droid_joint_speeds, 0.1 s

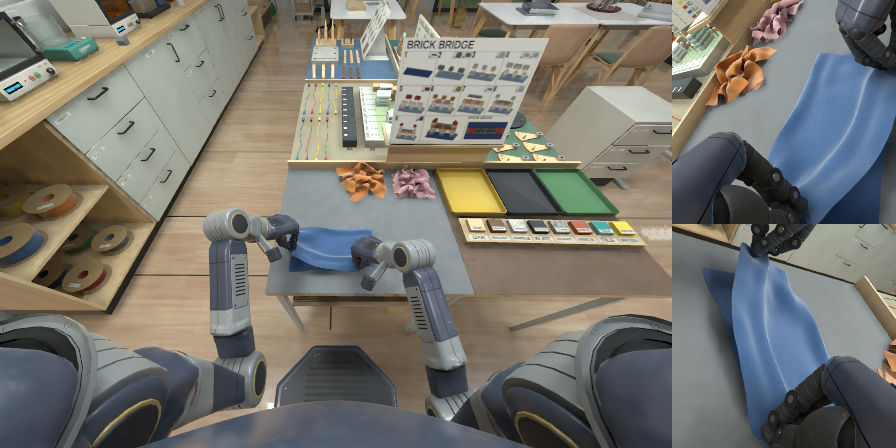R joints -27 -2 15 110 18 -75 -29, 401 -76 16, 0 0 -100, 75 66 0, 0, tips 15 47 124, 25 45 124, 7 47 125, -10 40 62, -21 39 56. L joints -20 10 25 108 22 -90 -41, 443 137 62, 0 0 -100, -75 66 0, 0, tips 14 -43 124, 26 -47 125, 6 -50 125, -10 -43 56, -22 -42 51. Torso joints 533. Base. Head 0 54. Camera 105 0 644, 58 0 -81, 0 -100 0

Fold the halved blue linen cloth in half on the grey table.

[0.00, 0.00, 0.00, 0.00, 0.00, 0.00, 0.00, 1.00, 0.000, 0.000, 0.000, 0.000, 0.000, 0.000, 0.000, 0.000, 0.000, 0.000, 0.000, -0.018, 0.000, 0.000, 0.000, 0.00, 0.00, 0.00, 0.00, 0.00, 0.00, 0.00, 1.00, 0.000, 0.000, 0.000, 0.000, 0.000, 0.000, 0.000, 0.000, 0.000, 0.000, 0.000, 0.000, 0.000, 0.000, 0.000, 0.000, 0.000, 0.000, 0.00, 0.00, 0.00]
